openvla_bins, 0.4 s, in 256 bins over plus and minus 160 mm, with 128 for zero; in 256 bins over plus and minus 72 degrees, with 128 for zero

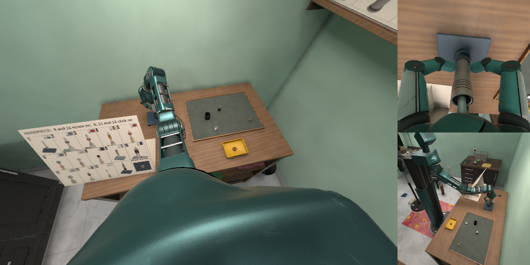R -251 -135 775, 1 51 86, 98 15 -10, 31, tips 0 -25 136, 19 11 135, -21 12 136. Base. Camera 1493, 0 -52 -86

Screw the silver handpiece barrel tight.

127 128 129 129 108 95 39 128 133 128 125 126 129 131 126 129 128 128 128
